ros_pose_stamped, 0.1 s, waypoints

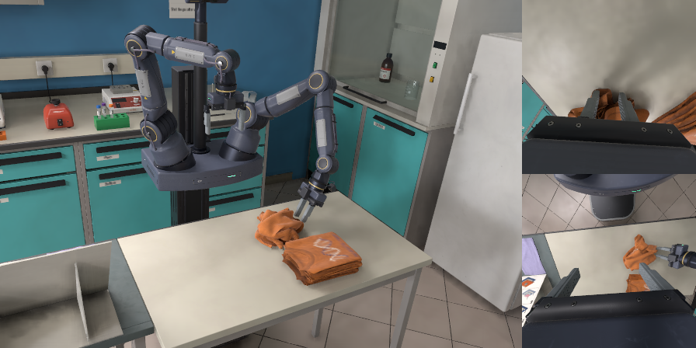R 372 -64 386, 0 0 -100, 0 100 0, 110. L 462 223 31, 0 -42 -91, 100 0 0, 35. Base. Camera 1665 -644 898, -79 44 -43, 47 88 6
right_pose: {position: {x: 0.3718, y: -0.0640, z: 0.3861}, orientation: {x: 0.000, y: -1.000, z: 0.001, w: 0.001}}
right_gripper: {position: 0.1100}
left_pose: {position: {x: 0.4618, y: 0.2226, z: 0.0308}, orientation: {x: 0.691, y: 0.690, z: -0.152, w: 0.153}}
left_gripper: {position: 0.0351}
base: {forward: 0.0000, left: 0.0000, turn_left: 0.000}

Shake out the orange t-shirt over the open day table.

right_pose: {position: {x: 0.3713, y: -0.0644, z: 0.3862}, orientation: {x: 0.000, y: -1.000, z: 0.000, w: 0.001}}
left_pose: {position: {x: 0.4613, y: 0.2185, z: 0.0240}, orientation: {x: 0.693, y: 0.688, z: -0.154, w: 0.153}}
base: {forward: 0.0002, left: -0.0001, turn_left: 0.001}
